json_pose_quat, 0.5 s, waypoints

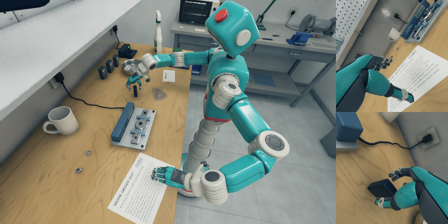R 447 14 1031, 0 0 -100, 94 33 0, 43, tips 10 4 82, 16 58 83, 4 58 82, -6 26 43, -14 26 39. L 208 439 1052, 39 -9 -92, -90 19 -40, 63, tips 10 8 81, 14 -70 82, 2 -70 83, -9 -70 80, -18 -69 68. Camera 201 623 1550, 7 -68 -73, -98 -17 6
{"right": {"position": [0.447, 0.014, 1.031], "rotation": [0.001, 0.578, 0.816, 0.001], "gripper": 0.043, "thumb": [0.010, 0.004, 0.082], "index": [0.016, 0.058, 0.083], "middle": [0.004, 0.058, 0.082], "ring": [-0.006, 0.026, 0.043], "little": [-0.014, 0.026, 0.039]}, "left": {"position": [0.208, 0.439, 1.052], "rotation": [0.124, -0.616, 0.762, -0.159], "gripper": 0.063, "thumb": [0.010, 0.008, 0.081], "index": [0.014, -0.070, 0.082], "middle": [0.002, -0.070, 0.083], "ring": [-0.009, -0.070, 0.080], "little": [-0.018, -0.069, 0.068]}}

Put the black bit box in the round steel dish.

{"right": {"position": [0.447, 0.014, 1.022], "rotation": [0.000, 0.578, 0.816, 0.001], "gripper": 0.036, "thumb": [0.010, 0.008, 0.082], "index": [0.016, 0.053, 0.083], "middle": [0.004, 0.053, 0.082], "ring": [-0.007, 0.027, 0.043]}, "left": {"ring": [-0.008, -0.070, 0.080]}}
